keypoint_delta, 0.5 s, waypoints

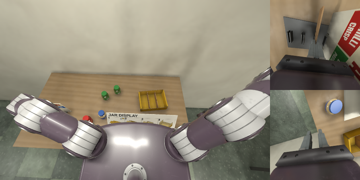R 419 748 187, 0 100 0, -98 0 18, 24. L -623 850 277, 0 100 8, 4 -8 100, 3. Base. Camera 909, 0 86 51, 100 0 0

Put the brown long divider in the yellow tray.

R500500500 L499494500501500505500501496 B500500500
